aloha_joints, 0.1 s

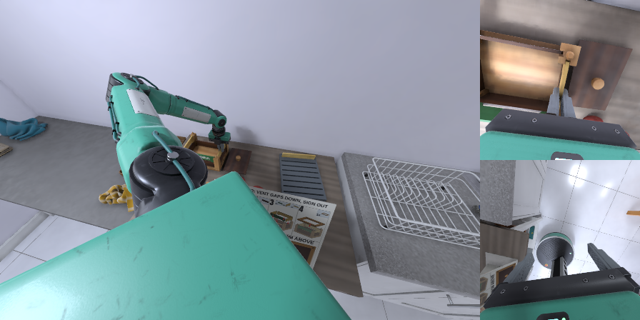R joints 76 73 -78 129 86 -92 76, 429 -331 292, 0 0 -100, -34 -94 0, 110. L joints 70 95 -106 91 91 -54 39, 355 693 94, 0 0 -100, 69 -73 0, 5. Torso joints 821. Base. Head 58 48. Camera 95 67 750, 35 57 -75, 85 -53 0
[1.214, 1.651, -1.843, 1.588, 1.596, -0.940, 0.682, 0.04, 1.332, 1.273, -1.362, 2.257, 1.504, -1.597, 1.320, 1.00, 0.821, 0.000, 0.000, 0.000, 1.012, 0.839]

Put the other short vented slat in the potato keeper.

[1.214, 1.654, -1.844, 1.585, 1.606, -0.933, 0.671, 0.22, 1.332, 1.273, -1.362, 2.257, 1.504, -1.597, 1.320, 1.00, 0.821, 0.000, 0.000, 0.000, 1.011, 0.839]
